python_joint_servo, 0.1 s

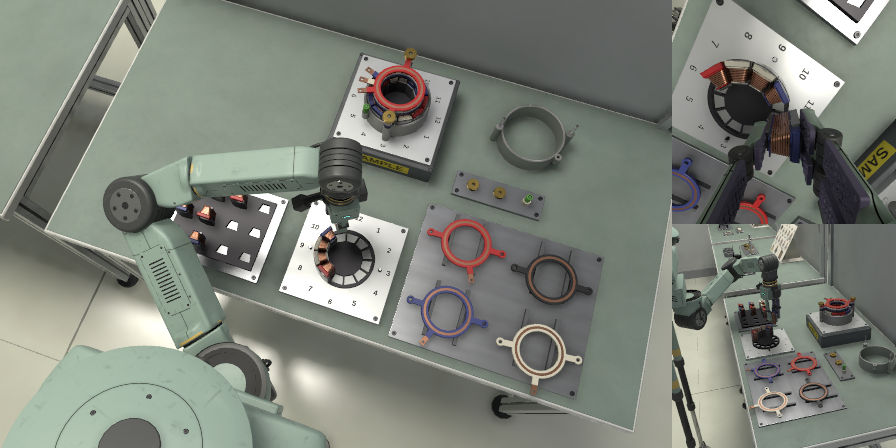R joints -52 106 63 118 63 105 164, 591 -67 131, 0 1 -100, 84 54 0, 29. Torso joints 588. Base. Camera 243 -183 1193, 30 10 -95, 32 -95 0
arm.servo_j([-0.913, 1.846, 1.104, 2.057, 1.096, 1.834, 2.864])
arm.gripper.move(0.029)
torso.move(0.588)
base.move(0.000, 0.000, 0.000)

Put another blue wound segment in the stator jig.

arm.servo_j([-0.905, 1.830, 1.115, 2.068, 1.114, 1.821, 2.906])
arm.gripper.move(0.020)
